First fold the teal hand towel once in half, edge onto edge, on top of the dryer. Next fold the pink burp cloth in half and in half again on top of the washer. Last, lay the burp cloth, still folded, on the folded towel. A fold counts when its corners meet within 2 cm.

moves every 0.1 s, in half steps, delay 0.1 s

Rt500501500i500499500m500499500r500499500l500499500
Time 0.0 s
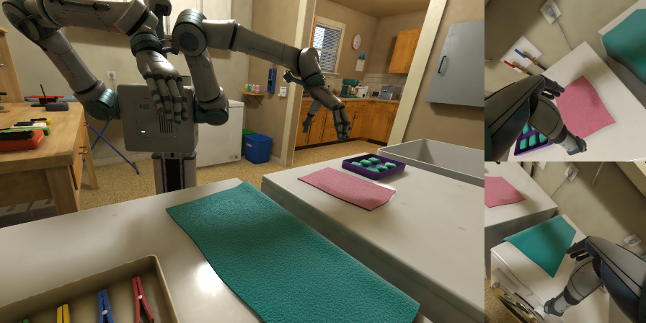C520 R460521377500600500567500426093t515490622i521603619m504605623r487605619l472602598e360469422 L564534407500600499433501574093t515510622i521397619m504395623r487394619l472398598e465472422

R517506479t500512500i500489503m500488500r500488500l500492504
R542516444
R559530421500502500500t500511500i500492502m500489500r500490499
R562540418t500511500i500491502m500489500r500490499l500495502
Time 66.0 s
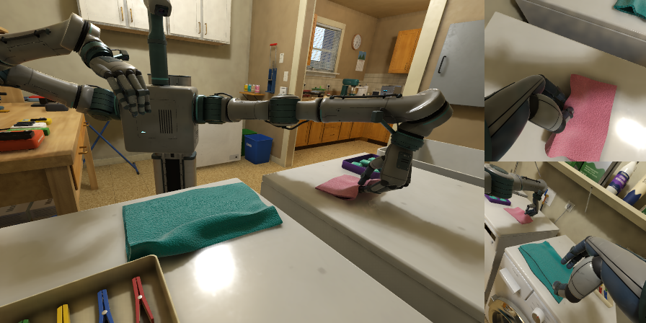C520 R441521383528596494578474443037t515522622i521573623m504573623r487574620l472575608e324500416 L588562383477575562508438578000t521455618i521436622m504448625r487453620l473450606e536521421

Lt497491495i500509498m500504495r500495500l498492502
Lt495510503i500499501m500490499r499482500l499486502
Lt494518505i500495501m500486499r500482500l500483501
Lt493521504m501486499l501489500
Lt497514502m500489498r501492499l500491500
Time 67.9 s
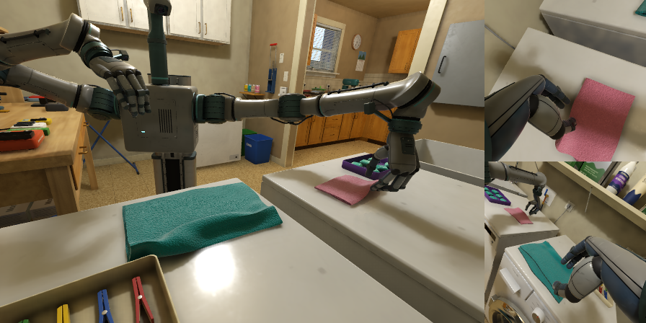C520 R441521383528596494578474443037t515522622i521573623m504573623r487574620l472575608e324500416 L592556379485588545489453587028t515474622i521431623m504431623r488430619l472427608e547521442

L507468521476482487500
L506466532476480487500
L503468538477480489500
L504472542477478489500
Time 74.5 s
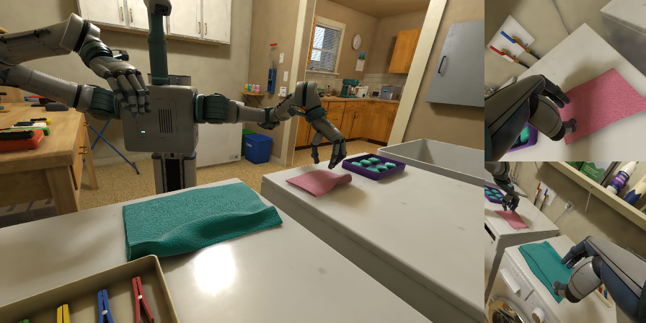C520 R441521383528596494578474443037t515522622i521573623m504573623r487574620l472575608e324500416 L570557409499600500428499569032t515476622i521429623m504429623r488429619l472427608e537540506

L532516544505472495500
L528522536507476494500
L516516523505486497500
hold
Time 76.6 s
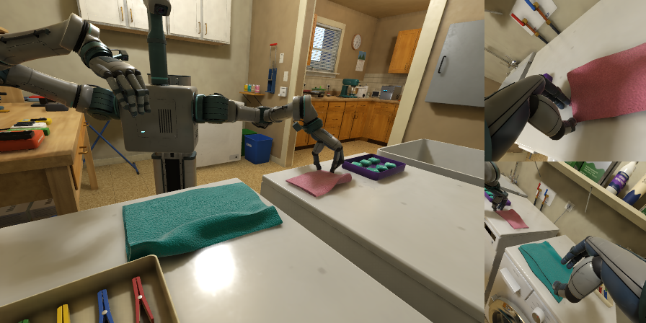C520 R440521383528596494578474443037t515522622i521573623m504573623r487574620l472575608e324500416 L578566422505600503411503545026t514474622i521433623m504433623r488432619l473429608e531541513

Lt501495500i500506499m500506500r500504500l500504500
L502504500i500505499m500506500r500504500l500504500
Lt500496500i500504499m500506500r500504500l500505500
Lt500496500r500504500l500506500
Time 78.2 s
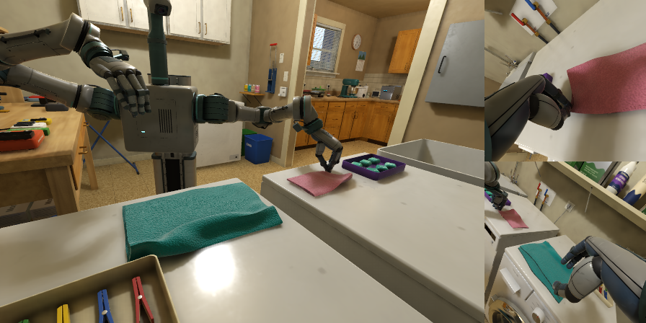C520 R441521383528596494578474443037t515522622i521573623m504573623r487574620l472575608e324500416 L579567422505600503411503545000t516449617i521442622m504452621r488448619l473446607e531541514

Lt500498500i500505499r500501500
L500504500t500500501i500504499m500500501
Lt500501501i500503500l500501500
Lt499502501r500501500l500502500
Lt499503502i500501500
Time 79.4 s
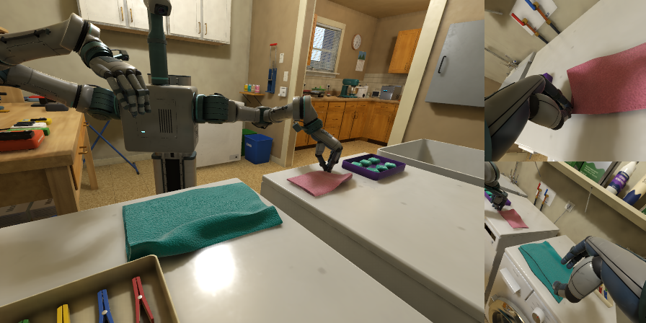C520 R441521383528596494578474443037t515522622i521573623m504573623r487574620l472575608e324500416 L579567422505600503411504545000t516452619i521441622m504452622r488451619l473449606e531541514

L502474500t499512502i500498500m500489500r500490500l500492501
L500466500m500491500l500491501
L500458500i500499500r500494500
L500460500l501497500
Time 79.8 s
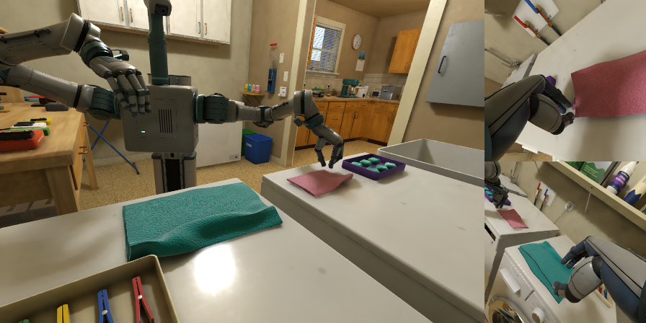C520 R441521383528596494578474443037t515522622i521573623m504573623r487574620l472575608e324500416 L579562422505600503411503545009t515464622i521439622m504442623r488442619l472440608e532539513

L500474500r500498500l500498500
Ll500499500
hold
hold
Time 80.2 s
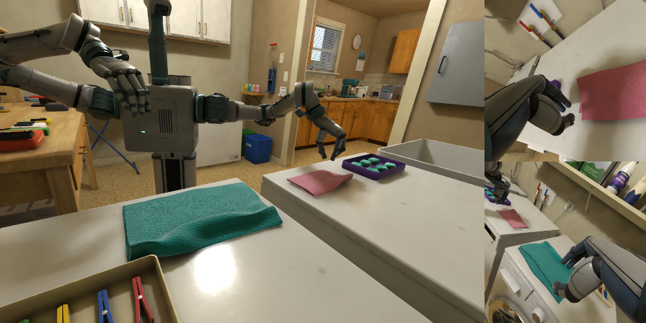C520 R441521383528596494578474443037t515522622i521573623m504573623r487574620l472575608e324500416 L579556422505600503411503545011t515465622i521439622m504439623r488439620l473437608e533538512

L505494488500526502500t500513500i500487500m500487500r500491500l500489500
L509488479501552504500t500520500i500480500m500480500r500484500l500484499
L511488477501564504500i500482500m500482500e508534482
L509490477499564504500r500488500l500491498e511530477
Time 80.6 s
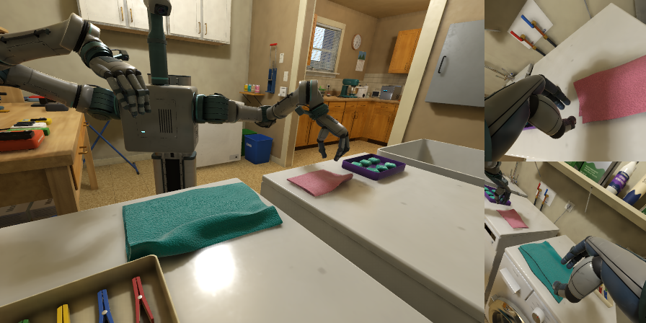C520 R441521383528596494578474443037t515522622i521573623m504573623r487574620l472575608e324500416 L579555421505600503417502556024t515471622i521433623m504433623r487434620l472431608e534540510

L508492475499564502500r500493500l500494499e516522471
L508494475500564502500e519514468
L507496478500564502500
L506498476500564502500
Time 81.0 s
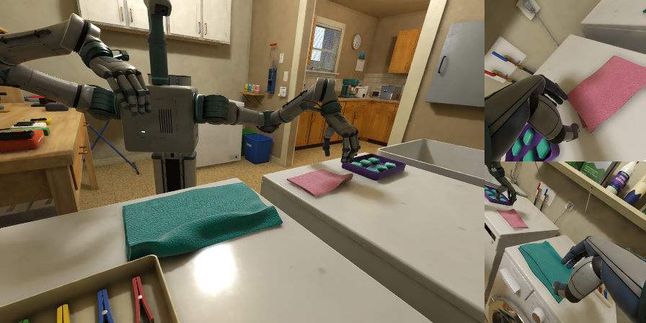C520 R441521383528596494578474443037t515522622i521573623m504573623r487574620l472575608e324500416 L581553415503600501458501591051t515485622i521419622m504419623r487419620l473417606e537545504

L504500476502562501500
L505498478502564501500
L503500481502564501500
L501502481500564502500
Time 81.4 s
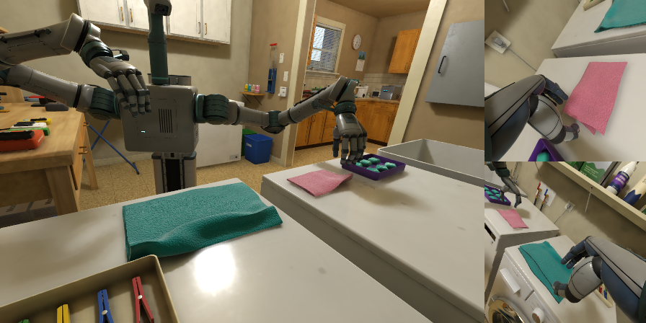C520 R441521383528596494578474443037t515522622i521573623m504573623r487574620l472575608e324500416 L582553410501600500506500600052t515485622i521419622m504419623r487418620l473417606e543543495

L502504483500564502500
L502506483500564502500
L501508481502564501500
L501510479502562501500
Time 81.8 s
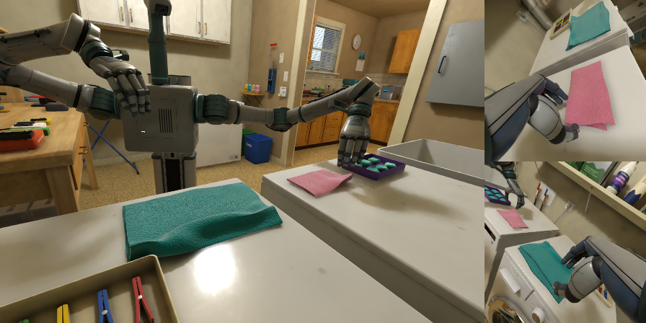C520 R441521383528596494578474443037t515522622i521573623m504573623r487574620l472575608e324500416 L583553406500600499551500586052t515485622i521419622m504419623r487418620l473417606e548538484

L501516473502556501500
L502524468500548502500
L504530474500530500500
L506532482
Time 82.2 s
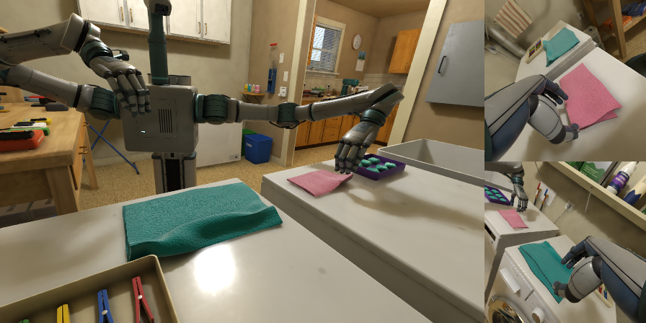C520 R441521383528596494578474443037t515522622i521573623m504573623r487574620l472575608e324500416 L583557400499600500582501557052t515485622i521419622m504419623r487418620l473417606e551531470

L506528490
L506524490
L506522490
L504518493
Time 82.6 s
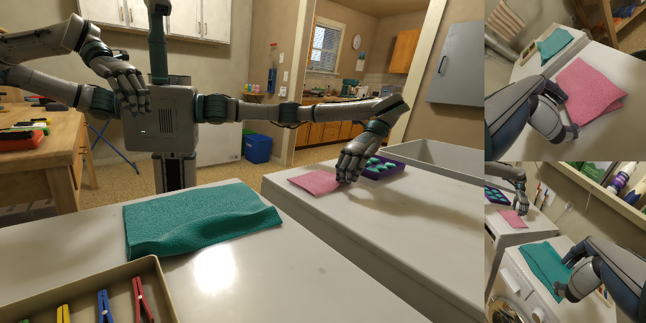C520 R441521383528596494578474443037t515522622i521573623m504573623r487574620l472575608e324500416 L584563397500600500585500553052t515485622i521419622m504419623r487418620l473417606e551530467

L503510497
L502502500500500500500
hold
hold
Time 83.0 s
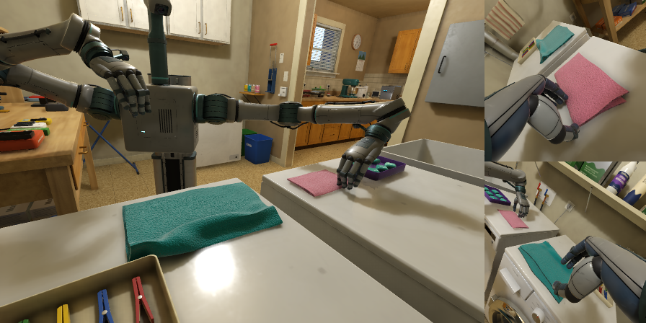C520 R441521383528596494578474443037t515522622i521573623m504573623r487574620l472575608e324500416 L585565396500600500585500553052t515485622i521419622m504419623r487418620l473417606e551529466

L496484499
L493470504
L484466517
L477470531
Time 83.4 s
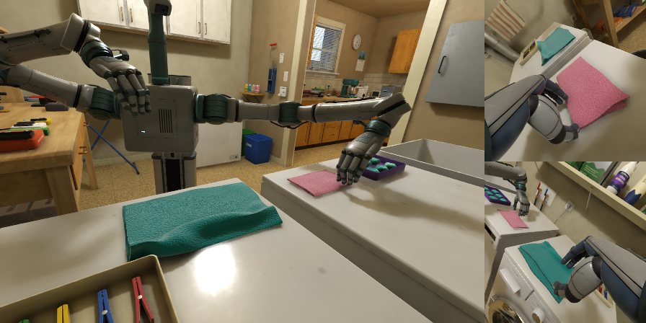C520 R441521383528596494578474443037t515522622i521573623m504573623r487574620l472575608e324500416 L584562396500600500585500553052t515485622i521419622m504419623r487418620l473417606e551529466

L471480542499500502500
L468492547497500505500
L470502545
L474508537499500504500
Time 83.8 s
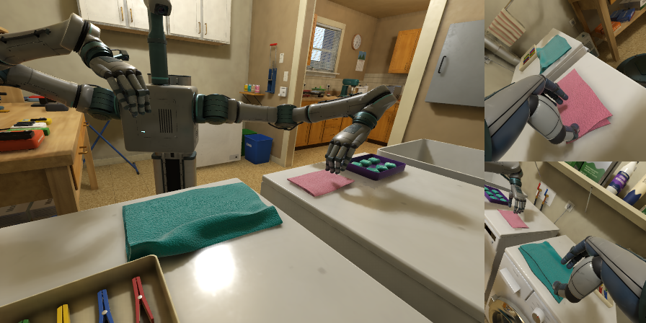C520 R441521383528596494578474443037t515522622i521573623m504573623r487574620l472575608e324500416 L577558405499600498585502553052t515485622i521419622m504419623r487418620l473417606e550534476

L483508521
hold
hold
hold
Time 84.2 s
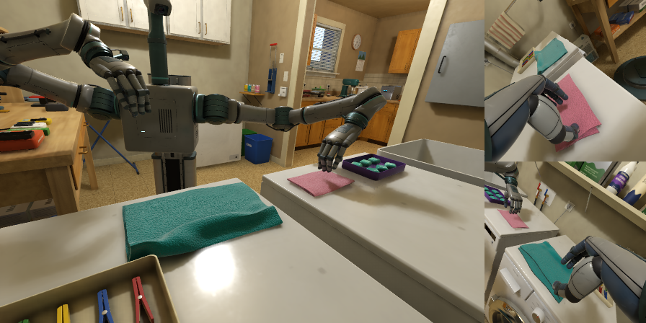C520 R441521383528596494578474443037t515522622i521573623m504573623r487574620l472575608e324500416 L574559409497600498585503553052t515485622i521419622m504419623r487418620l473417606e548537482

L502508500
L501524498
L501534496502502500500
L501536496
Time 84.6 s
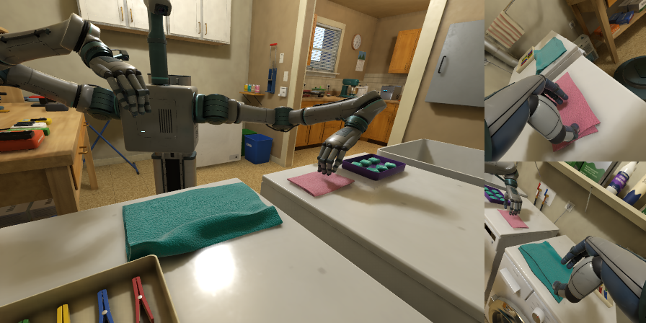C520 R441521383528596494578474443037t515522622i521573623m504573623r487574620l472575608e324500416 L575562409497600498585503553052t515485622i521419622m504419623r487418620l473417606e548537482

L501530498
L502518500
hold
L502510500
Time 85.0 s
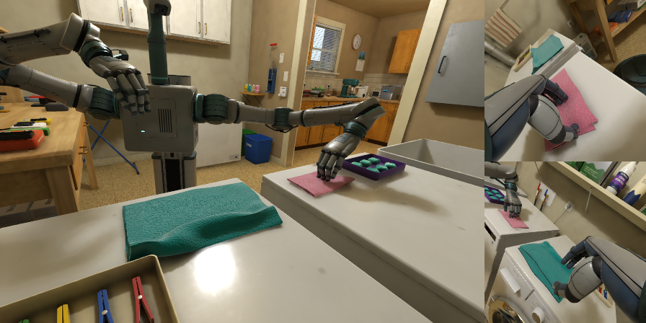C520 R440521384528596494578474443037t515522622i521573623m504573623r487574620l472575608e324500416 L575566408498600499585503552052t515486622i521419622m504419623r487418620l473417606e548538482

Lt499501501i500500501
L502508501
hold
hold
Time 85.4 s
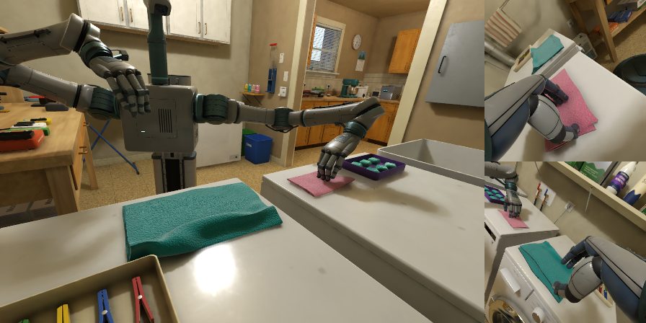C520 R440521384528596494578474443037t515522622i521573623m504573623r487574620l472575608e324500416 L575566408498600499585503552051t515486622i521420623m504419623r487418620l473417606e548538482

Lt500494499i500499500m500502500r500504500l500504501
Lt501479496i500507500m500506500
L502508500t503465489i500515499m500510498
Lt504463486i500519498m500512498
L502506501t504470486i500523494m500517496r500507500l500507501
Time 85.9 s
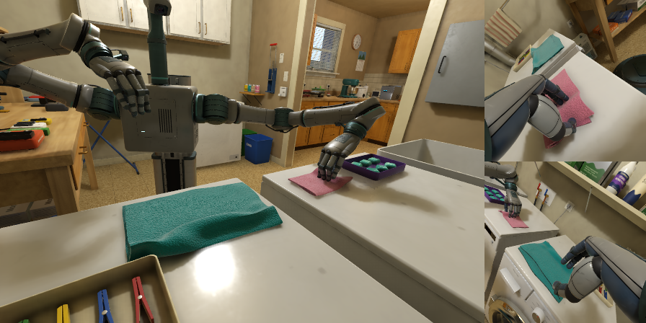C520 R440521383528596494578474443037t515522622i521573623m504573623r487574620l472575608e324500416 L575566408497600499585503552030t516468619i521424624m504423622r487422620l473420607e548538482

Lt502481491i499521494m500515497r500511500l500510501
Lt503481490i499521494m500514497r500510500l500510501
Lt504478488i499518495m500511498r500507500l500507500
Lt504477487i500517496m501510498r500505500l500505500
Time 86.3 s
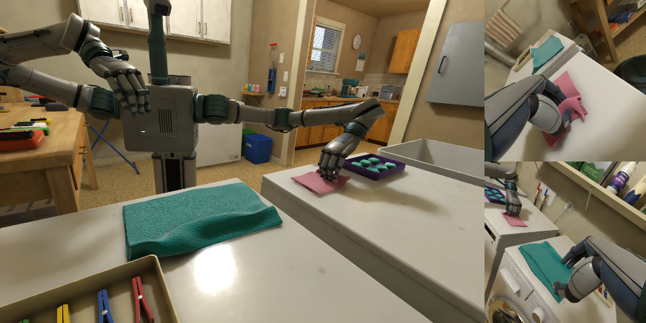C520 R441521383528596494578474443037t515522622i521573623m504573623r487574620l472575608e324500416 L574566408497600498585503552008t516458617i520435621m504435621r487431620l473429608e548538482

Lt504476486i500517495m501510497r500505500l500504500
Lt504474485i500518495m501511497r500505500l500504500
Li499519494m500512496r500505499l500504500
Lt504473484
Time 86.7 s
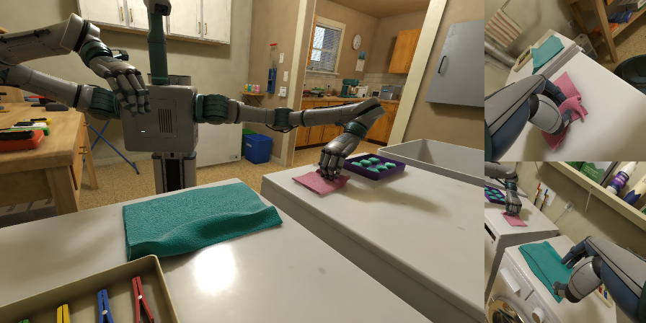C520 R441521383528596494578474443037t515522622i521573623m504573623r487574620l472575608e324500416 L574566408497600498585503552007t516458618i521436622m504437622r487435620l473435608e548538482

Li499520494m500512496r500505499l500502500
Lt505472483i500520494m501512496
Lm501513496l500502500
Lt505471482i500521493r501505499
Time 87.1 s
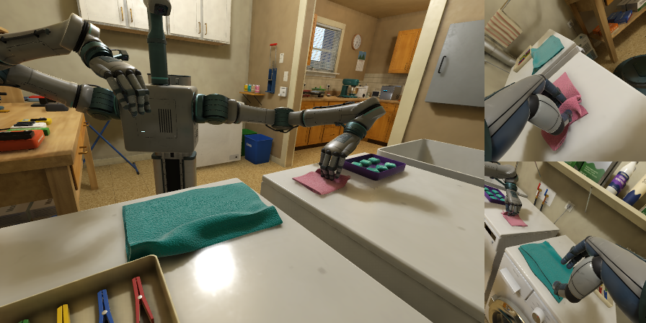C520 R440521383528596494578474443037t515522622i521573623m504573623r487574620l472575608e324500416 L574566408497600499585503552006t515458618i520437622m503438622r487438620l473438608e548538482

L502500500t505470482i500521493m501513495l500502500
L502490501503500495500m501513495
L502482501504498491500i501521493r500504499l500501500
L498472500507498488500t505469481i500522493m501513495l500501500
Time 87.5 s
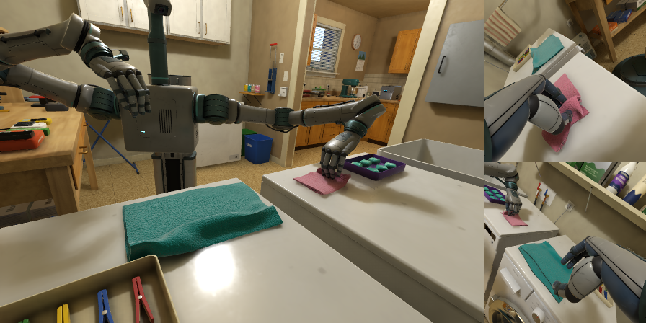C520 R441521383528596494578474443037t515522622i521573623m504573623r487574620l472575608e324500416 L575564408499600500585501552006t516459619i520438622m503439623r488440620l473441608e548537482

L493466498510500483500r500504499l500501500
L485466491513500478500t505468480m501514494l500502500
L478472485514500474500t505467479i500522492m502514494r500504500
L475482484516500471500t506466479
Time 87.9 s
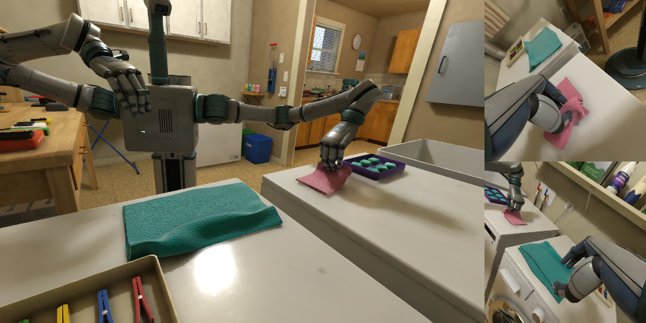C520 R441521383528596494578474443037t515522622i521573623m504573623r487574620l472575608e324500416 L573557408513599508584484552005t515460620i519439622m503440623r487442620l473442608e549535481

L473488484517500471500l500501500
L474494486517500471500r500503499
L474500486517500471500t505465478i500522492m501514494
L476504485517500471500
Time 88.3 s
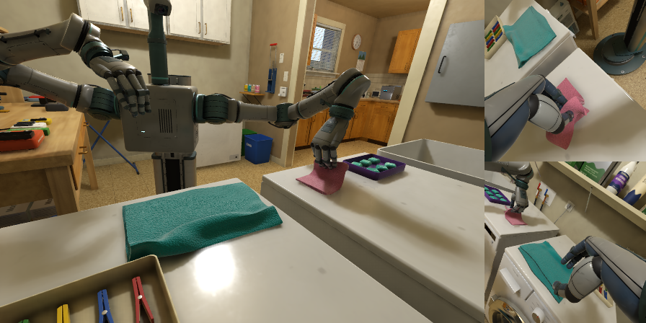C520 R441521383528596494578474443037t515522622i521573623m504573623r487574620l472575608e324500416 L568555405534592521578460548005t516460621i519440622m504441623r487443620l473443607e550533478

L476510485517500471500l500501500
L476516485516502473500t505464477r501502500
L481518488513502478500t505463477
L490512494507500488500
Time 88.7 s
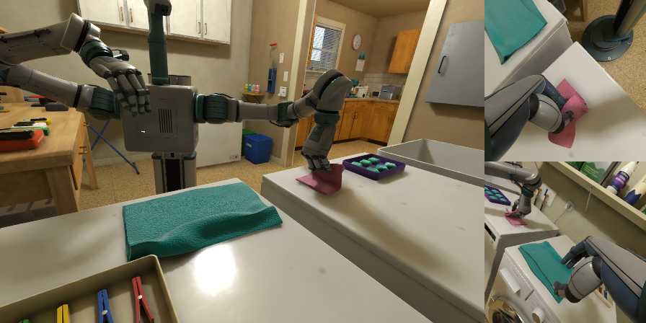C520 R441521383528596494578474443037t515522622i521573623m504573623r487574620l472575608e324500416 L564557402552579532567439541005t516461621i517441622m505442623r487445620l473444607e550530473

hold
Li503521492m500513494
Ll499501500
hold
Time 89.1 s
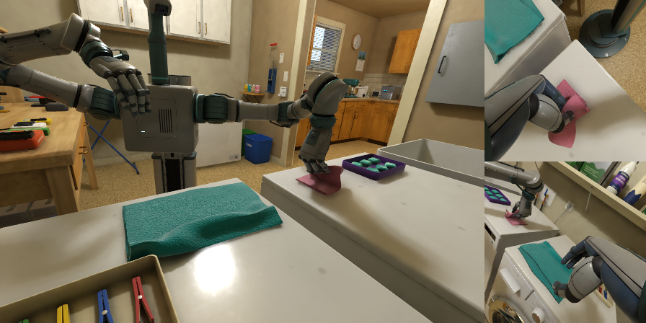C520 R441521383528596494578474443037t515522622i521573623m504573623r487574620l472575608e324500416 L563558401555576534565436540004t518461621i519441622m505442623r488446620l473444607e550530472

hold
L505506503501500496500t503463476
L508512506504500493500
L510514506504500493500
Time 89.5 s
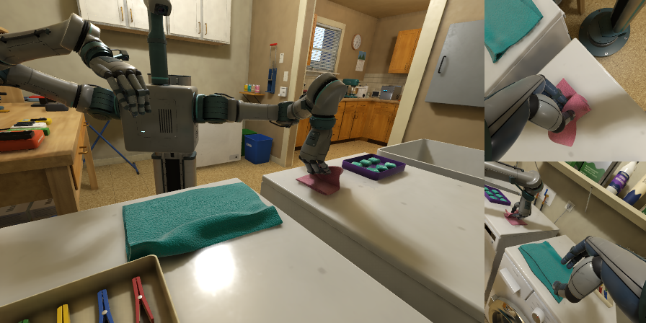C520 R441521383528596494578474443037t515522622i521573623m504573623r487574620l472575608e324500416 L564558402556575535564434540004t519461621i521441622m504443623r488445620l472445607e550530472

L510512506504500493500
L505508503
hold
hold
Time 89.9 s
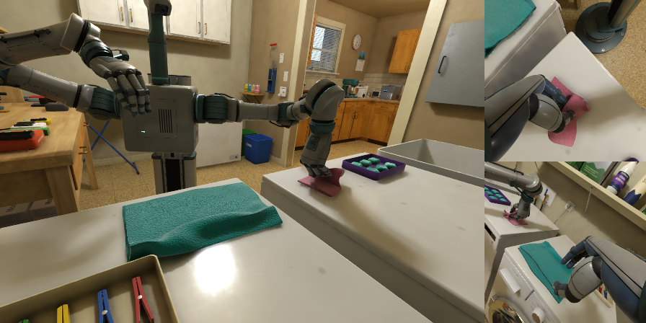C520 R441521383528596494578474443037t515522622i521573623m504573623r487574620l472575608e324500416 L566561403559572537561431538004t519461621i521441622m504443622r488446620l472445607e550530473

hold
Lt502467480i499518494m500510496r499500500l500498500
Lt499485492i499506498m500499499r499492500l500491501
Lt496509499i500491500m500487500r500485500l499486501
Lt496518501i500485501r500482499l500484500
Lt496520501i500486500m500484500l500490500
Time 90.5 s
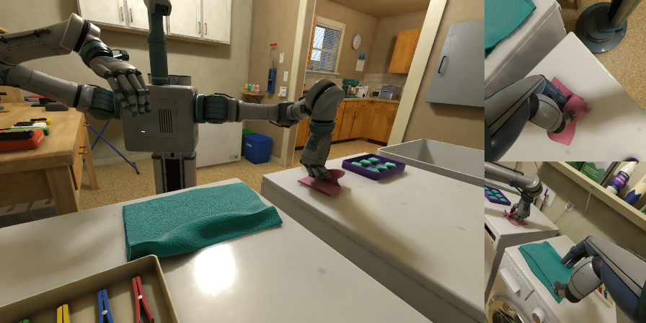C520 R441521383528596494578474443037t515522622i521573623m504573623r487574620l472575608e324500416 L566560403559572536561431538009t519462621i521437623m504439622r487439620l472437608e550530473

Lt498515501i500492500m500491500l501492499
Lt499505500i500498500m500496500
Lt500499500i500501500
Lt500498500
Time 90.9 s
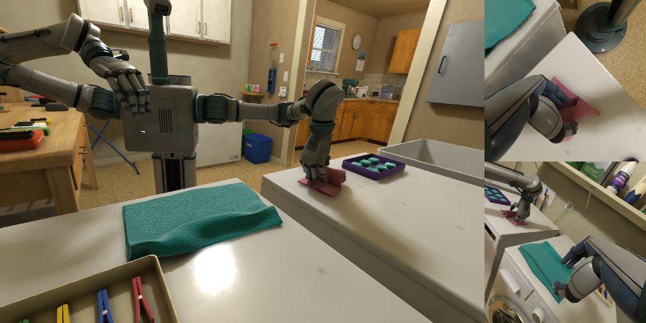C520 R441521383528596494578474443037t515522622i521573623m504573623r487574620l472575608e324500416 L566561403559572537561431538041t515481622i521425623m504425622r487426619l472425608e550530473

hold
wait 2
L498496499
L492492494500498500500
L487488489498496500500
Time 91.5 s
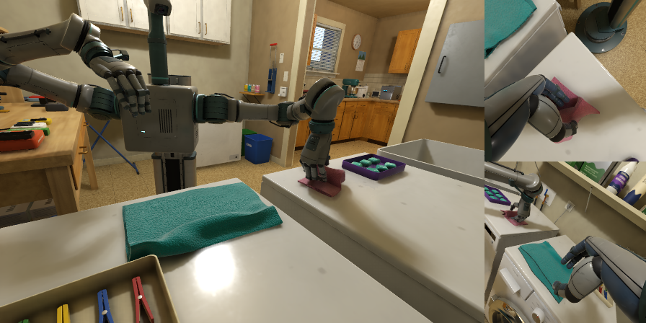C520 R441521383528596494578474443037t515522622i521573623m504573623r487574620l472575608e324500416 L565560403559572537561431538038t515479622i521426623m504426622r487426619l473424607e550530472

L484488485498494500500
L482490484499494502500
L477494481499492502500
L474496478499492502500
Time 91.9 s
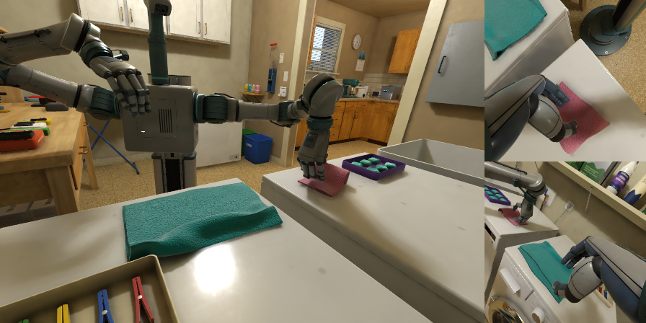C520 R441521383528596494578474443037t515522622i521573623m504573623r487574620l472575608e324500416 L561558399556573538560432541038t515479622i521426623m504426622r487426619l473424607e551529469

L471496474497492503500
L468494471497492505500
L466492469496492507500
L461490468494494508500
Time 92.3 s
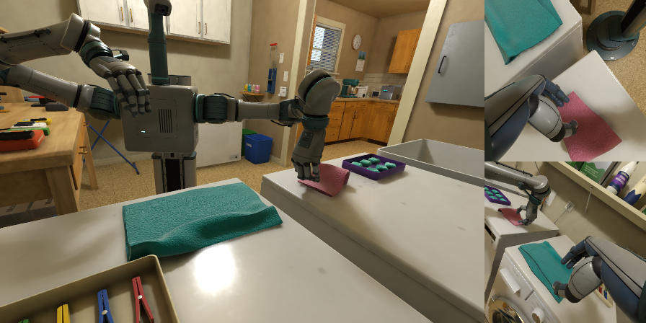C520 R441521383528596494578474443037t515522622i521573623m504573623r487574620l472575608e324500416 L555557393552575540560434546038t515479622i521426623m504426622r487426619l473424607e551528464

L461488468492496510500
L471488476492496510500
L487494489
hold
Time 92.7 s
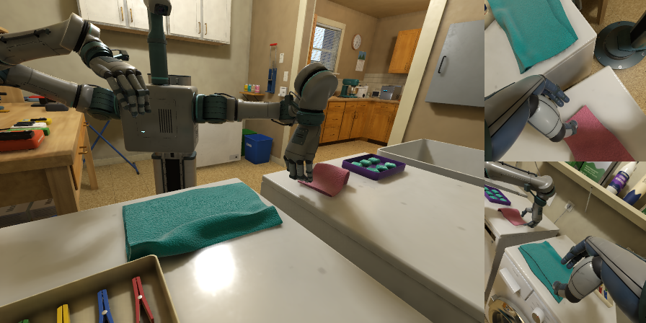C520 R441521383528596494578474443037t515522622i521573623m504573623r487574620l472575608e324500416 L547554387545581538562441552038t515479622i521426623m504426622r487426619l473424607e551526459

hold
hold
L515484509490500511500t500512500i500488500m500488500r500487500l500491498
L531470517481498521500t500514500i500486500m500486500r500485500l500487497
L539468523478498528500
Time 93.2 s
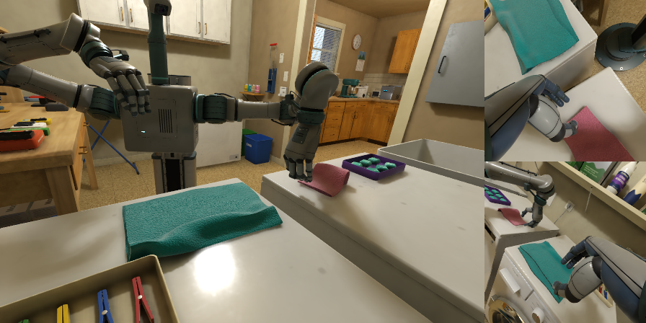C520 R441521383528596494578474443037t515522622i521573623m504573623r487574620l472575608e324500416 L548553388543583536564444553042t515481622i521424623m504424623r487424619l473422607e551526461

L541474523478498528500m500495500
L540482521478498528500
L541490523478500526500
L544496526478500526500
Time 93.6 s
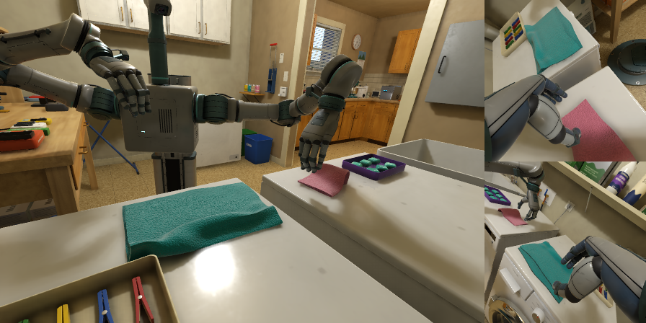C520 R441521383528596494578474443037t515522622i521573623m504573623r487574620l472575608e324500416 L556548392524595520572469562066t515493622i521412623m504412623r487411619l473411604e551529470

L547500530478500528500
L549504529478500528500
L549508529480500526500
L546514528480500526500
